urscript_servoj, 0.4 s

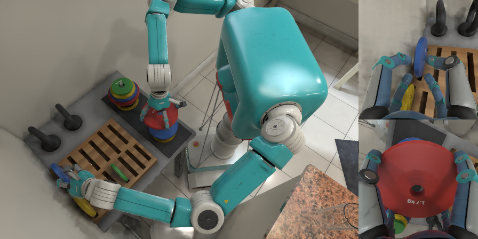R joints 111 18 -89 88 106 -72 71, 397 70 927, 5 5 -100, 95 31 6, 126, tips 0 -76 121, 74 0 122, 0 74 122, -76 0 121. L joints 52 43 -28 68 -112 45 -69, 721 287 906, 74 -41 -54, -13 -87 48, 35, tips 0 24 123, 24 0 123, 0 -24 123, -24 0 123. Torso joints 379. Base. Camera 382 499 1670, -7 -47 -88, -99 11 2
servoj([1.9432, 0.3193, -1.5604, 1.5370, 1.8491, -1.2506, 1.2379]) # right
rq_move(0) # right
set_thumb([0.000, -0.076, 0.121]) # right
set_index([0.074, 0.000, 0.122]) # right
set_middle([0.000, 0.074, 0.122]) # right
set_ring([-0.076, 0.000, 0.121]) # right
servoj([0.9143, 0.7509, -0.4899, 1.1951, -1.9601, 0.7863, -1.2019]) # left
rq_move(184) # left
set_thumb([0.000, 0.024, 0.123]) # left
set_index([0.024, 0.000, 0.123]) # left
set_middle([0.000, -0.024, 0.123]) # left
set_ring([-0.024, 0.000, 0.123]) # left
set_torso([0.379])
set_base([0.000, 0.000, 0.0000])

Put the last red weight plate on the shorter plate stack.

servoj([1.9220, 0.2904, -1.5637, 1.5077, 1.8843, -1.2943, 1.2240]) # right
rq_move(10) # right
set_thumb([0.000, -0.046, 0.127]) # right
set_index([0.027, 0.000, 0.127]) # right
set_middle([0.000, 0.030, 0.126]) # right
set_ring([-0.028, -0.003, 0.126]) # right
servoj([0.9759, 0.6389, -0.5120, 0.9648, -1.9164, 0.6996, -1.3549]) # left
set_index([0.025, 0.000, 0.123]) # left
set_base([0.000, 0.000, 0.0003])
